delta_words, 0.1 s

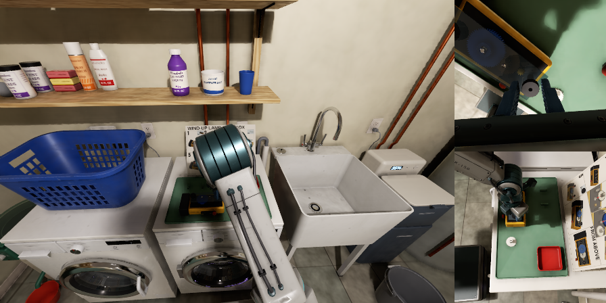R -35 623 546, 0 100 0, 69 0 72, 33. Base. Camera 718, 0 57 82, 100 0 0

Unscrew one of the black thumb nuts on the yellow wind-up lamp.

R up 1 ccw 15 close 15 B500500500
